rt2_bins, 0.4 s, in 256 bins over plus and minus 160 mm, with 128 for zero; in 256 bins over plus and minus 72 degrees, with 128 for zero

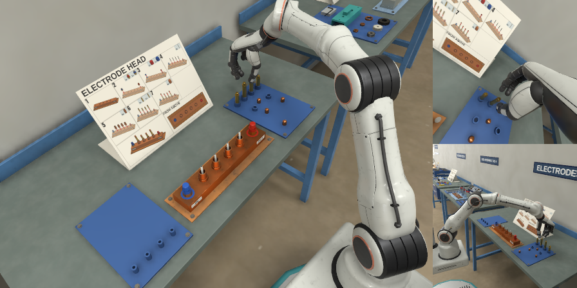R 752 -252 115, 0 1 -100, 99 13 0, 32, tips 21 40 176, 34 93 178, 9 93 178, -14 57 93, -30 55 84. Base. Camera 46 449 826, 54 -41 -73, -66 -75 -7

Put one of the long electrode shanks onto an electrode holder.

0 129 127 128 128 128 128 195 128 128 128 128 128 128 128 128 128 128 128 128 128 128 128 128 128 128
